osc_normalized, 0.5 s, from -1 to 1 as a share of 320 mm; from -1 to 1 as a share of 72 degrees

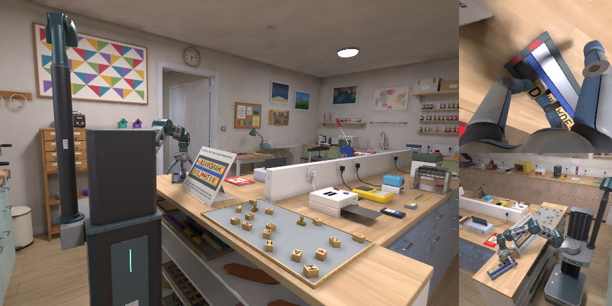R 447 -525 56, -1 0 -100, 97 -26 -1, 21, tips 0 -20 158, 113 0 146, 0 20 157, -114 0 146. Base. Camera -1026 184 417, 79 -60 -13, -60 -80 3

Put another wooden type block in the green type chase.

[0.005, 0.009, -0.035, 0.000, 0.000, 0.000, 0.93, 0.000, 0.000, 0.000, 0.000, 0.000, 0.000, 0.000, 0.000, 0.000, 0.000, 0.000, 0.000, 0.000, 0.000, 0.000]
